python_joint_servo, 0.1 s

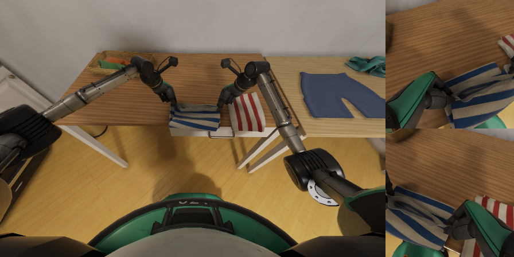R joints 37 20 -21 88 43 -94 37, 518 -120 866, -43 41 -81, 88 0 -47, 0, tips 14 37 126, 17 51 126, 7 45 63, -10 43 56, -22 42 51. L joints 65 36 -67 85 71 -71 54, 527 79 868, -43 -38 -82, -88 1 47, 0, tips 14 -41 126, 16 -54 126, 6 -45 63, -10 -43 56, -22 -42 51. Torso joints 276. Base. Head 0 52. Camera 113 0 1317, 54 0 -84, 0 -100 0
right.servo_j([0.642, 0.345, -0.369, 1.541, 0.751, -1.632, 0.645])
right.gripper.move(0.000)
right.move_thumb(0.014, 0.037, 0.126)
right.move_index(0.017, 0.051, 0.126)
right.move_middle(0.007, 0.045, 0.063)
right.move_ring(-0.010, 0.043, 0.056)
right.move_little(-0.022, 0.042, 0.051)
left.servo_j([1.126, 0.631, -1.169, 1.475, 1.242, -1.239, 0.940])
left.gripper.move(0.000)
left.move_thumb(0.014, -0.041, 0.126)
left.move_index(0.016, -0.054, 0.126)
left.move_middle(0.006, -0.045, 0.063)
left.move_ring(-0.010, -0.043, 0.056)
left.move_little(-0.022, -0.042, 0.051)
torso.move(0.276)
base.move(0.000, 0.000, 0.000)
head.move(-0.001, 0.906)

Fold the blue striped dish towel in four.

right.servo_j([0.617, 0.370, -0.351, 1.567, 0.774, -1.652, 0.633])
right.move_thumb(0.017, 0.061, 0.117)
right.move_index(0.021, 0.031, 0.118)
right.move_ring(-0.010, 0.044, 0.055)
right.move_little(-0.021, 0.041, 0.051)
left.servo_j([1.143, 0.616, -1.202, 1.478, 1.252, -1.237, 0.975])
left.move_thumb(0.017, -0.063, 0.117)
left.move_index(0.021, -0.032, 0.117)
left.move_middle(0.006, -0.044, 0.063)
left.move_little(-0.021, -0.042, 0.051)
head.move(0.000, 0.905)
